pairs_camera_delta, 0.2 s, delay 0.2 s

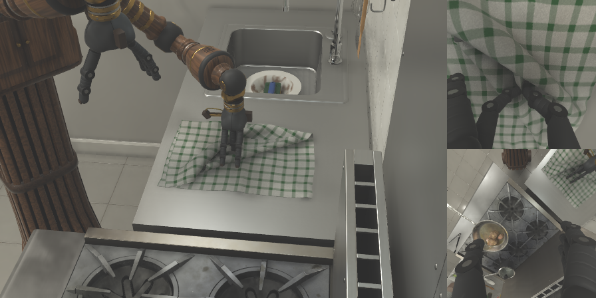R -208 -133 1173, 4 77 64, 80 -41 43, 126, tips 0 -75 145, 23 74 147, 0 74 147, -23 74 147. L 37 -12 1846, 4 76 64, 20 -64 74, 0, tips 0 11 146, 23 -95 136, 0 -7 148, -23 -94 136. Camera 1225, -4 -77 -64

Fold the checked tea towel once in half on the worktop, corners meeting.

R: position x=+0 y=+0 z=+0 | L: position x=+4 y=-4 z=-9 thumb thumb_x=+0 thumb_y=-20 thumb_z=-10 index index_x=+0 index_y=+11 index_z=+7 middle middle_x=+0 middle_y=+29 middle_z=-17 ring ring_x=+0 ring_y=+12 ring_z=+7
